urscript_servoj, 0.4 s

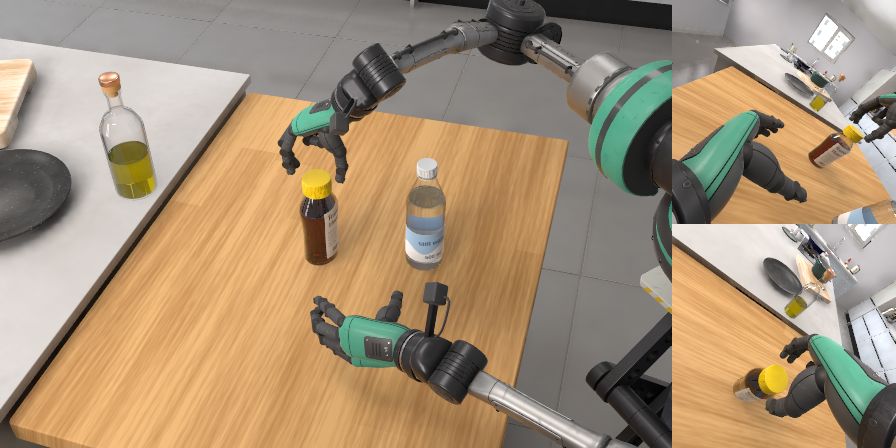R joints -22 94 42 111 62 -91 70, 462 -480 187, -1 -1 -100, 64 -77 1, 67, tips 15 6 124, 24 87 125, 6 88 125, -10 40 66, -21 39 59. L joints 76 11 -85 78 -90 14 -122, 505 -256 113, -33 -88 -34, -94 35 1, 96, tips 15 11 123, 21 -104 125, 4 -104 125, -13 -104 121, -28 -103 103. Torso joints 255. Camera 879 514 1028, -31 -68 -66, -89 45 -5
servoj([-0.3808, 1.6359, 0.7340, 1.9415, 1.0858, -1.5805, 1.2281]) # right
rq_move(78) # right
set_thumb([0.015, 0.006, 0.124]) # right
set_index([0.024, 0.087, 0.125]) # right
set_middle([0.006, 0.088, 0.125]) # right
set_ring([-0.010, 0.040, 0.066]) # right
set_little([-0.021, 0.039, 0.059]) # right
servoj([1.3329, 0.1864, -1.4755, 1.3603, -1.5733, 0.2487, -2.1318]) # left
rq_move(0) # left
set_thumb([0.015, 0.011, 0.123]) # left
set_index([0.021, -0.104, 0.125]) # left
set_middle([0.004, -0.104, 0.125]) # left
set_ring([-0.013, -0.104, 0.121]) # left
set_little([-0.028, -0.103, 0.103]) # left
set_torso([0.255])

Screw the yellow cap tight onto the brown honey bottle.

servoj([-0.2526, 1.6633, 0.8098, 1.9609, 1.1819, -1.7559, 1.1801]) # right
set_thumb([0.015, 0.005, 0.124]) # right
set_middle([0.006, 0.088, 0.126]) # right
set_ring([-0.010, 0.041, 0.065]) # right
set_thumb([0.015, 0.010, 0.123]) # left
set_ring([-0.013, -0.105, 0.121]) # left
set_little([-0.028, -0.104, 0.103]) # left
